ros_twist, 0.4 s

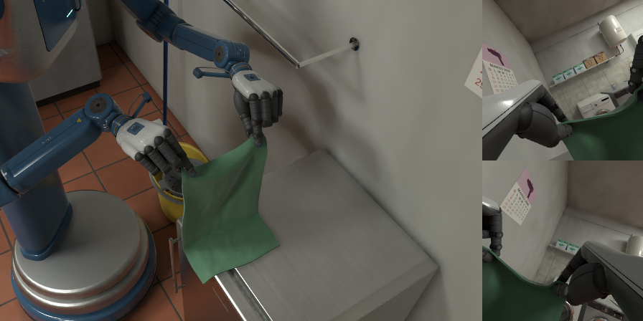R 579 -244 1174, 76 -25 -60, 46 -45 77, 0, tips 22 54 178, 25 73 179, 9 64 89, -14 61 79, -31 59 72. L 725 -94 1177, 32 -65 -69, -53 48 -70, 0, tips 23 -53 177, 24 -73 178, 9 -64 89, -15 -61 79, -31 -59 73. Camera 845 -1044 2176, -11 65 -75, 98 22 4

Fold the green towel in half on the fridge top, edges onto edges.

right_twist: {linear: {x: 0.084, y: -0.079, z: 0.114}, angular: {x: -0.08, y: -0.08, z: -0.03}}
right_gripper: {position: 0.000}
right_thumb: {thumb_x: 0.000, thumb_y: 0.000, thumb_z: 0.000}
right_index: {index_x: 0.000, index_y: 0.000, index_z: 0.000}
right_middle: {middle_x: 0.000, middle_y: 0.000, middle_z: 0.000}
right_ring: {ring_x: 0.000, ring_y: 0.000, ring_z: 0.000}
right_little: {little_x: 0.000, little_y: 0.000, little_z: 0.000}
left_twist: {linear: {x: 0.083, y: -0.081, z: 0.113}, angular: {x: -0.06, y: -0.06, z: 0.01}}
left_gripper: {position: 0.000}
left_thumb: {thumb_x: 0.000, thumb_y: 0.000, thumb_z: 0.000}
left_index: {index_x: 0.000, index_y: 0.000, index_z: 0.000}
left_middle: {middle_x: 0.000, middle_y: 0.000, middle_z: 0.000}
left_ring: {ring_x: 0.000, ring_y: 0.000, ring_z: 0.000}
left_little: {little_x: 0.000, little_y: 0.000, little_z: 0.000}
